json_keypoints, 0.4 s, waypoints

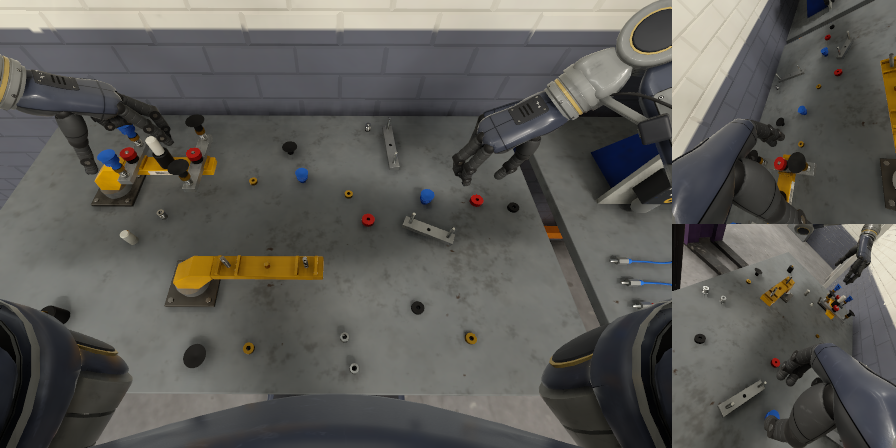R 421 -254 199, 0 0 -100, -9 100 0, 45, tips 15 17 124, 24 77 126, 6 78 125, -10 41 66, -22 39 59. L 432 333 243, 0 0 -100, -58 82 0, 96, tips 15 12 123, 23 -106 124, 6 -106 125, -10 -40 66, -21 -39 60. Base. Head 0 60. Camera 100 0 589, 50 0 -87, 0 -100 0
{"right": {"points": [421.2, -253.5, 319.4, 424.0, -286.3, 199.4, 418.1, -221.2, 199.3], "thumb": [15.2, 17.1, 124.2], "index": [23.7, 77.1, 125.5], "middle": [6.1, 77.9, 125.1], "ring": [-10.1, 40.6, 65.8], "little": [-21.5, 39.0, 59.1]}, "left": {"points": [432.5, 332.8, 363.3, 399.0, 380.2, 243.4, 465.8, 285.4, 243.3], "thumb": [15.1, 12.3, 123.0], "index": [23.2, -105.5, 124.3], "middle": [5.9, -106.2, 125.3], "ring": [-10.1, -40.4, 65.8], "little": [-21.4, -39.1, 60.0]}, "base": [0.0, 0.0, 0.000], "head": [0.000, 1.048]}

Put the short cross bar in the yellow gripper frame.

{"right": {"points": [415.9, -223.9, 272.0, 431.8, -252.1, 152.1, 399.3, -196.6, 152.0], "thumb": [15.2, 18.1, 124.2], "index": [23.5, 77.2, 125.1], "middle": [6.1, 76.9, 125.1], "ring": [-10.1, 40.6, 66.4], "little": [-21.5, 39.0, 60.1]}, "left": {"points": [432.3, 332.6, 363.5, 398.8, 380.1, 243.6, 465.6, 285.3, 243.4], "thumb": [15.0, 12.0, 123.1], "index": [23.1, -105.6, 124.2], "middle": [6.0, -106.2, 125.3], "ring": [-10.2, -40.5, 65.8], "little": [-21.0, -38.3, 60.1]}, "base": [-0.1, 0.0, 0.000]}
